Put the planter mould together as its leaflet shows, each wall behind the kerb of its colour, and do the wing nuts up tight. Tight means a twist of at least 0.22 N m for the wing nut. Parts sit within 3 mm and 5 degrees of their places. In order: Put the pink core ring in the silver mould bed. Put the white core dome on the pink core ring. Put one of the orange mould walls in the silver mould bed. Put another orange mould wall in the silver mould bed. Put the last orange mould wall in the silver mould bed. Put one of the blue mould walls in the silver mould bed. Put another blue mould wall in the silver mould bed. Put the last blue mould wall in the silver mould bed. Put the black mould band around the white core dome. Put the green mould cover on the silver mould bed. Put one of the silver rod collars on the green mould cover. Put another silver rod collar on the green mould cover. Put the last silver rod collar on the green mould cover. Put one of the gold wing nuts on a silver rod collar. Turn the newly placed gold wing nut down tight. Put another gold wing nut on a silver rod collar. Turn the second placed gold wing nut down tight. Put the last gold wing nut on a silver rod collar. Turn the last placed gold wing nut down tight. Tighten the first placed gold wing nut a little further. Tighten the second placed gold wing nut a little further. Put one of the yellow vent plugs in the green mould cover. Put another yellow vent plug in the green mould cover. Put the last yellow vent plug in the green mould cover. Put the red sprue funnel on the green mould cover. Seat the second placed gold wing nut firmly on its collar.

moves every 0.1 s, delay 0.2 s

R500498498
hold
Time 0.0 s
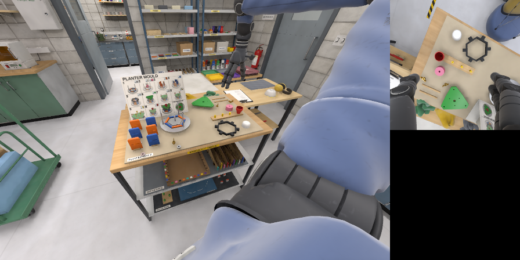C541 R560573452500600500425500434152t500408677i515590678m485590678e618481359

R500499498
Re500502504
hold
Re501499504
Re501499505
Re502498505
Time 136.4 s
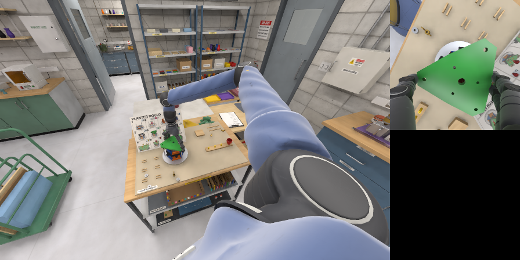C541 R460677420501600501426500567152t500407676i515588678m485588678e559551408

R500509499
R500510498
R500513498
R500516499
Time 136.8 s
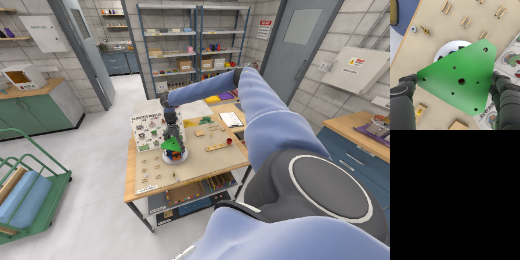C541 R460681420501600501426500567152t500407676i515589678m485588678e558553408

R500513499
R500509498t500527508i500483505m500482505
R500504498
hold
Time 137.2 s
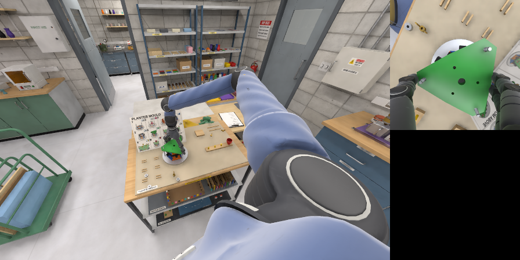C541 R460687420501600501426500567152t500407676i515589678m485588678e557557408

hold
Rt500520507i500487504m500486504
Rt500506503i500496502m500495502
R500498498t500499500i500501500m500501500
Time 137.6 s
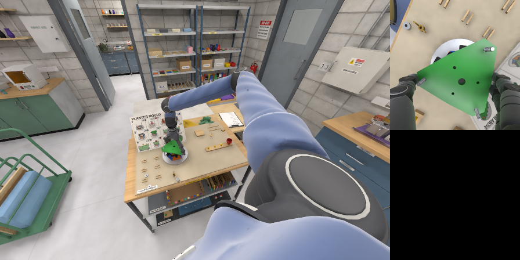C541 R460688420501600501426500567152t500406676i515590678m485590678e557557408

Rt500498499i500502500m500502500
R500497499t500497498i500503499m500503499
R500495499t500496498i500503499m500503499
R499491498t500493495i500508495m500508495e498494501
R499487498t500495497m500507496e500493500
R500485498t500498498
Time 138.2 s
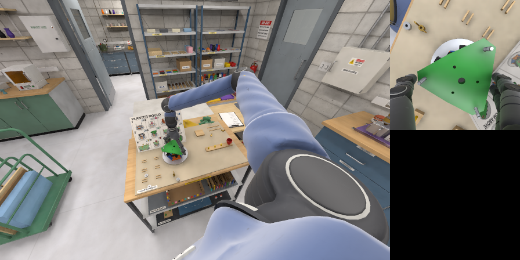C541 R460686420501600501426500567152t500400672i515596675m485596675e557556408

R501488499i500502499
R500492499
hold
hold
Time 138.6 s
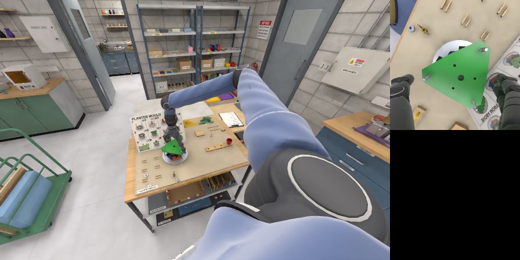C541 R460682420501600501426500567152t500399671i515600673m485599673e558554408

hold
Rt500501501i500499500
Rt500503502i500497501m500498501
Rt500506504i500494503m500495503
Rt500507504i500493504m500492504
Rt500506504i500494504m500493504
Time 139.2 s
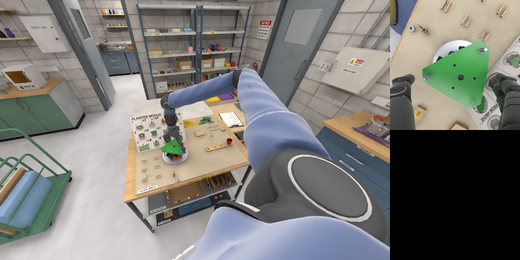C541 R460682420501600501426500567152t500402673i515597674m485597674e558554408

hold
Rt500502501
hold
hold
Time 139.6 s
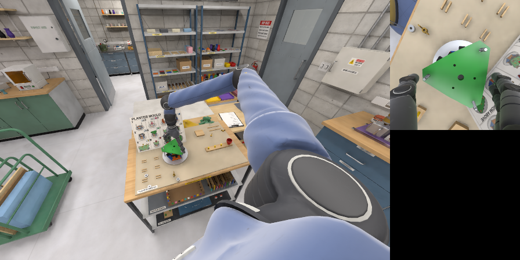C541 R460682420501600501426500567152t500408677i515591678m485591678e558554408

R500487496t500508500i500491500m500491500
R501477492500498500500t500512500i500488500m500488500
R502478482500491500500t500511500i500489500m500489500
R504486472500482499500t500508499i500489499m500489499
R505495462500471499500t500506500i500489500m500489500e502496499
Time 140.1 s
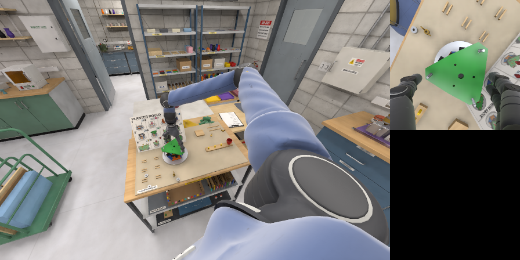C541 R461676417501600501422500562137t500420677i515579678m485579678e561551407

R505503455499462500500t500506500i500489500m500489500e503497499
R506506453499457500500t500506500i500488500m500488500e502500500
R507505455499454500500t500507500i500488500m500488500
R507507455499454500500t500508500i500488500m500488500e498501500
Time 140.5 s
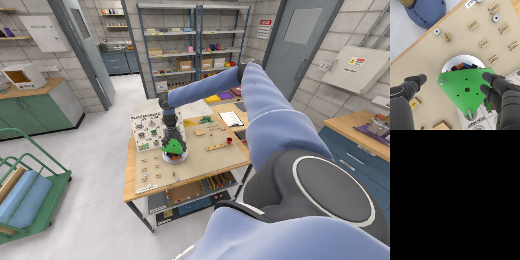C541 R463674402500600502402500522118t500427677i515567678m485567678e562547407

R507508454499455499500t500508500i500488500m500488500e496501501
R506506453499457500500t500509500i500488499m500488498e495502501
R506509454499461500500t500509499i500488493m500488492
R505519462500473500500t500510500i500488488m500488487
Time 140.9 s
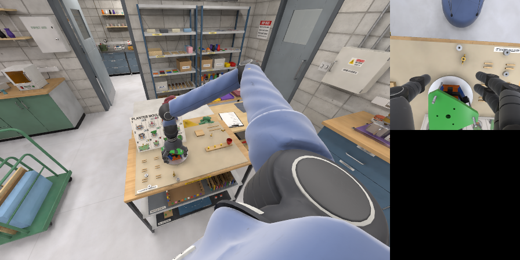C541 R466679382500600502411501454093t500436677i515552678m485551678e559549408

R504528473500485500500t500510500i500488484m500488485
R502535486499494500500t500510498i500489489m500489490
R501540495t500512491i500490494m500491495e494523500
R501536498t500512485i500497498m500498498
